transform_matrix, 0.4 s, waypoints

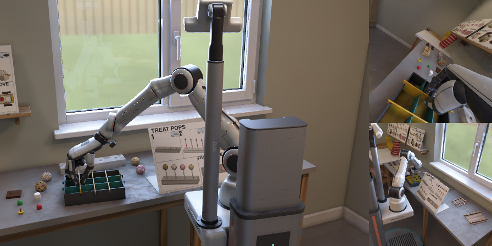R 417 594 69, 0 12 -99, -1 99 12, 0, tips 21 55 177, 34 76 178, 9 76 178, -14 61 79, -31 59 72. Base. Camera -1197 548 832, 92 -24 -30, -25 -97 2
matrix: -1.000 -0.013 -0.004 0.417 -0.014 0.993 0.118 0.594 0.002 0.118 -0.993 0.069; gripper: 0.000; thumb: 0.021 0.055 0.177; index: 0.034 0.076 0.178; middle: 0.009 0.076 0.178; ring: -0.014 0.061 0.079; little: -0.031 0.059 0.072
base: 0.000 0.000 0.000

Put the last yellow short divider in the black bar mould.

matrix: -1.000 -0.013 -0.003 0.417 -0.013 0.993 0.118 0.594 0.002 0.118 -0.993 0.069; gripper: 0.007; thumb: 0.021 0.051 0.176; index: 0.034 0.080 0.178; middle: 0.009 0.079 0.177; little: -0.030 0.059 0.073
